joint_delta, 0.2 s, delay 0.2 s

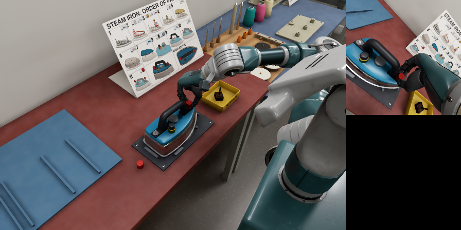R joints 123 85 -109 137 -106 74 -127, 419 -247 106, 0 0 -100, 100 4 0, 14, tips 14 29 124, 24 57 126, 6 58 126, -10 40 65, -22 39 58. Torso joints 553. Base. Camera 113 308 707, 38 -57 -72, -83 -56 0

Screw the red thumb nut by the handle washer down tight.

R529442461519448594730487t503516496i498492497m500491496r500500496l501501496 T501 B500500500
